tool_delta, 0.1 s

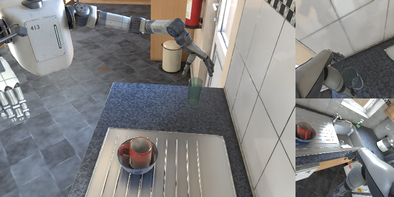R -369 416 521, 0 100 0, 63 0 -77, 96, tips 15 -12 123, 21 106 124, 4 106 125, -13 107 122, -28 104 102. L 220 540 892, 0 98 -22, -100 0 1, 96, tips 15 12 123, 21 -106 124, 4 -106 125, -12 -107 122, -28 -103 103. Camera 706, 0 60 80, 100 0 0

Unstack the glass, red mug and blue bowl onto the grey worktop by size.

R500500500 L511505480499500502500t500500500i500499500m500500500r500500500l500499499
